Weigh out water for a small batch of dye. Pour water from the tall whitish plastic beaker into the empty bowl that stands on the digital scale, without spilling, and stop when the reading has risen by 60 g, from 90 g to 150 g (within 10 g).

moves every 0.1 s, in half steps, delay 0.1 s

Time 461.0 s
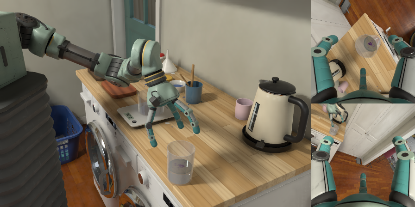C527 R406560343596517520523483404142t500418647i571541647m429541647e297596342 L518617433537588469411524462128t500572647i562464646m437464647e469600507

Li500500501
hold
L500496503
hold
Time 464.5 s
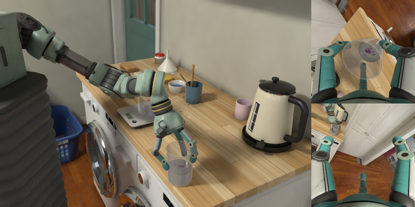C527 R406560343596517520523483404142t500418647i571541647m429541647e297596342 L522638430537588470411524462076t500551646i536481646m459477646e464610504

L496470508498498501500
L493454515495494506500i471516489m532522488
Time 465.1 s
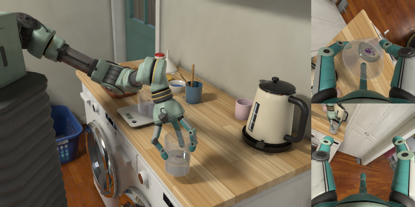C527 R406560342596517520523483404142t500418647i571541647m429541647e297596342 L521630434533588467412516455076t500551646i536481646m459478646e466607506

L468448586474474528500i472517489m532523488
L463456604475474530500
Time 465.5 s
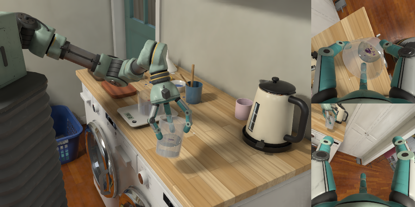C527 R406560343596517520523483404142t500418647i571541647m429541647e297596342 L515621449524587457420493441076t500552646i536481646m459478646e466605524

L457476623478478525500
L458480625482480523500
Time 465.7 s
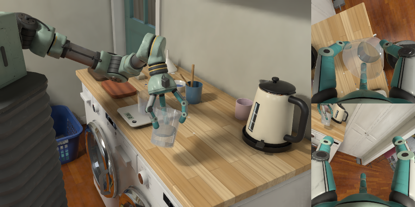C527 R406560343596517520523483404142t500418647i571541647m429541647e298596342 L512619458521586454425484436076t500552646i536481646m459478646e463605534

L458484628482482523500e449496622
L458486628483482522500i473517490m531523488
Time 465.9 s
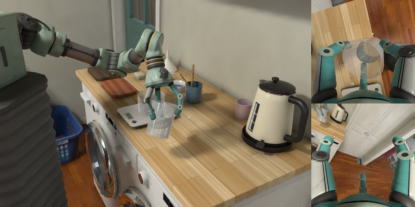C527 R406560343596517520523483404142t500418647i571541647m429541647e298596342 L508618468518585450429476433076t500552646i536481646m459478646e459604544

L458490628483482522500
L460492626482482520500
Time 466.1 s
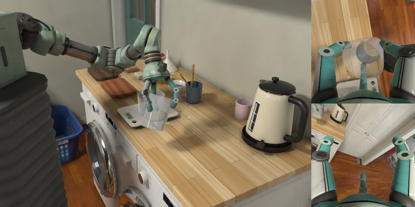C527 R406560343596517521523483404142t500418647i571541647m429541647e298596342 L505617478516583447434469431076t500552646i535481646m459478646e454604554

L461494628482482520500e423486606
L462496627482482520500e418484599
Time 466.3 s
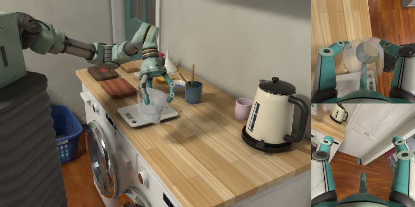C527 R406560343596517521523483404142t500418647i571541647m429541647e298596342 L502617488514582444440462430076t500552646i535481646m459479646e448603563

L462496627483482522500i474518490m531524488e415480594
L463498624483482522500e413474588
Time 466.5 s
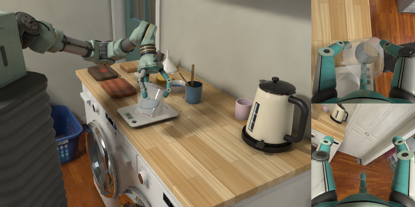C527 R406560343596517521523483404142t500418647i571541647m429541647e298596342 L499617498513579441446455429076t500552646i535482646m459479646e441601571

L465498620482480523500e416468582
L468498608481482521500e425468567
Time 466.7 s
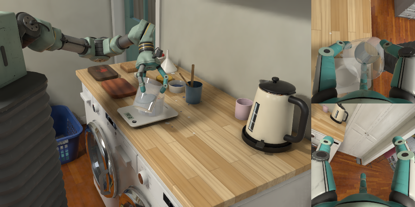C527 R406560343596517521523483404142t500418647i571541647m429541647e298596342 L497617506511578438451450428076t500552646i535482646m459479646e438600574

L474498592482482520500e436474552
L481498567487486516500e455482534
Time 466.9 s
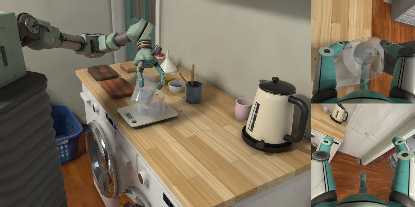C527 R406560343596517521523483404142t500418647i571541647m429541647e298596342 L494617516510574434459442429076t500552646i535482646m459479646e428597583

L488496545489488512500e472484522
L493496525
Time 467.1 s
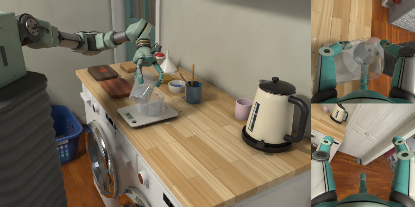C527 R406559343596517520523483404142t500418647i571541647m429541647e298596342 L493617520510572432464439430076t500552646i535482646m459479646e425596585

hold
hold
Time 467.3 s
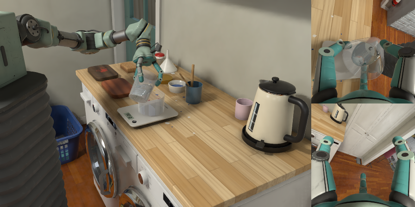C527 R406560343596517520523483404142t500418647i571541647m429541647e298596342 L493617522510572431466437430076t500552646i535482646m459479646e424595586

Lt500472495i475518490
hold
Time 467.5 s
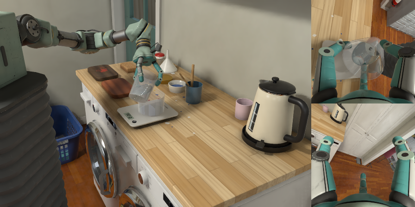C527 R406560343596517520523483404142t500418647i571541647m429541647e298596342 L493617522510572431466437430076t500552646i536482646m459479646e424595586

hold
hold
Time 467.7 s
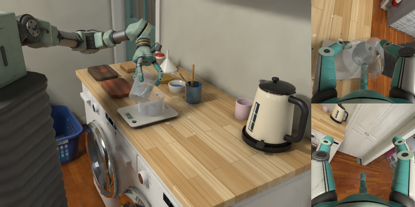C527 R406560343596517520523483404142t500418647i571541647m429541647e298596342 L493617522510572431466437430076t500552646i536482646m459479646e424595586

hold
L496498498
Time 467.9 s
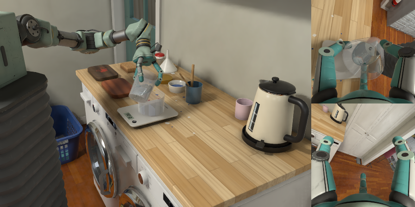C527 R406560343596517520523483404142t500418647i571541647m429541647e298596342 L493617522510572431466437430076t500552646i536482646m459479646e424595586

hold
Li476517491m530524488
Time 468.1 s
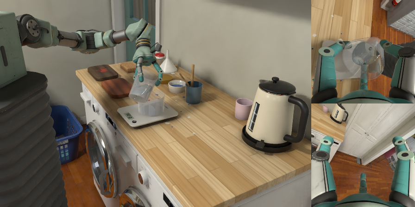C527 R406560343596517520523483404142t500418647i571541647m429541647e298596342 L493617521510572431466437430076t500552646i536482646m459479646e424595586

hold
hold
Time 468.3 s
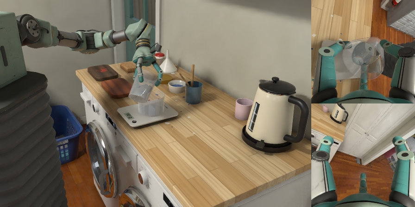C527 R406560343596517520523483404142t500418647i571541647m429541647e298596342 L493617521510572431466437430076t500552646i536482646m459479646e424595586

R497498500
hold
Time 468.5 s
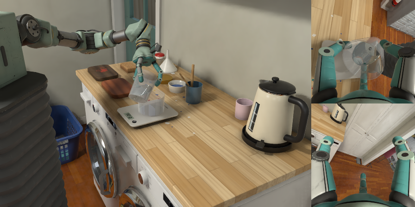C527 R406560343596517520523483404142t500418647i571541647m429541647e298596342 L493617521510572431466437430076t500552646i536482646m459479646e424595586

hold
hold
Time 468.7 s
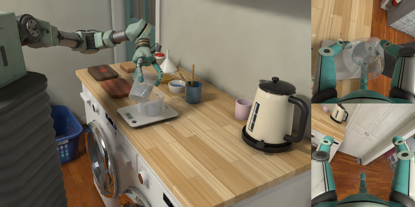C527 R406560343596517520523483404142t500418647i571541647m429541647e298596342 L493617521510572431466437430076t500552646i536482646m459479646e424595586

hold
L500504503492500506500
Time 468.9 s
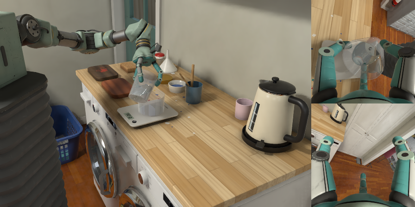C527 R406560343596517520523483404142t500418647i571541647m429541647e298596342 L493617521510572431466437430076t500552646i536482646m459479646e424595586

L501512504483500510500t500473495i477518491m529525488
L502516506475500513500
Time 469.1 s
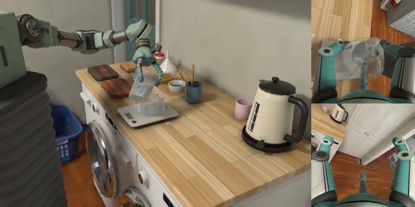C527 R406560343596517520523483404142t500418647i571541647m429541647e298596342 L493618522508570429468434432076t500552646i536482646m459479646e424596585

L502514506472500512500
L502510506472500512500
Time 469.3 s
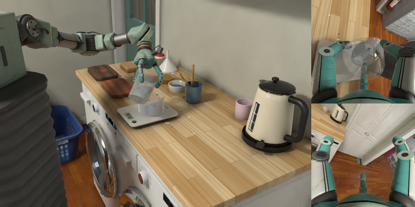C527 R406560343596517520523483404142t500418647i571541647m429541647e298596342 L493619522506566425469430436076t500552646i536482646m459479646e424597585

L499506506475500513500
L498504504480500509500
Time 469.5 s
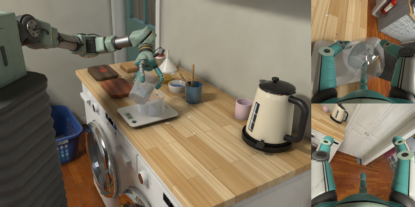C527 R406560343596517520523483404142t500418647i571541647m429541647e298596342 L493620522504559419473423443076t500552646i536482646m459479646e424600584

L500502503486500508500
L500502503489500505500i478517492
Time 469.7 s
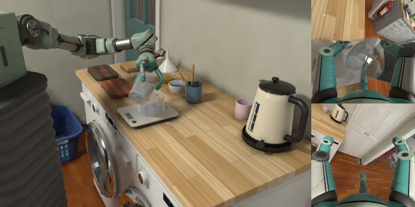C527 R406559343596517520523483404142t500418647i571541647m429541647e298596342 L493621522502555416474419447076t500552646i536483646m459479646e424601583

L500500503491500504500
L498500501491500504500e503514490
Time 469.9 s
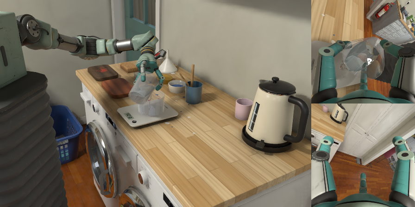C527 R406560343596517520523483404142t500418647i571541647m429541647e298596342 L494621523502552415476418449076t500552646i536482646m459479646e424601583

L498500501491500504500
L498500501491500504500
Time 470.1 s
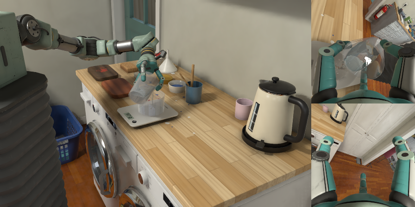C527 R406559343596517520523483404142t500418647i571541647m429541647e298596342 L494621523501550414477416451076t500552646i536482646m459479646e424602582

L500498503491500504500
L498498504491500504500
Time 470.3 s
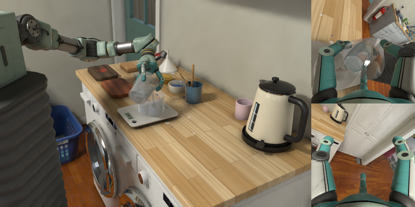C527 R406560343596517520523483404142t500418647i571541647m429541647e298596342 L494621523501549413477415453076t500552646i536483646m459479646e424603582

L497496502
L496494498508500497500
